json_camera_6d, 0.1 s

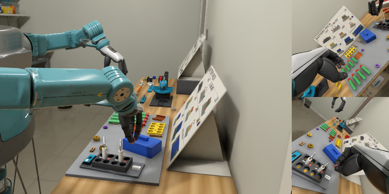R -40 114 751, 2 92 38, 39 -36 85, 0, tips 15 39 124, 24 54 125, 6 55 125. L -133 -81 1120, -2 96 29, -96 -10 27, 23, tips 15 -28 124, 24 -66 126, 6 -66 125. Camera 442, 2 -96 -28
{"right": {"position": [-0.040, 0.114, 0.751], "rotation": [-0.922, -0.132, 0.363, 0.386, -0.362, 0.849], "gripper": 0.000, "thumb": [0.015, 0.039, 0.124], "index": [0.024, 0.054, 0.125], "middle": [0.006, 0.055, 0.125]}, "left": {"position": [-0.133, -0.081, 1.120], "rotation": [-0.288, 0.268, -0.919, -0.957, -0.105, 0.270], "gripper": 0.023, "thumb": [0.015, -0.028, 0.124], "index": [0.024, -0.066, 0.126], "middle": [0.006, -0.066, 0.125]}}

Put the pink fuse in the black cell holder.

{"right": {"position": [-0.031, 0.153, 0.754], "rotation": [-0.956, -0.098, 0.276, 0.292, -0.376, 0.879], "gripper": 0.000, "thumb": [0.018, 0.059, 0.116], "index": [0.021, 0.044, 0.121], "middle": [0.005, 0.045, 0.120]}, "left": {"position": [-0.133, -0.081, 1.120], "rotation": [-0.288, 0.268, -0.919, -0.957, -0.105, 0.270], "gripper": 0.023, "thumb": [0.015, -0.027, 0.124], "index": [0.024, -0.066, 0.126], "middle": [0.006, -0.065, 0.125]}}
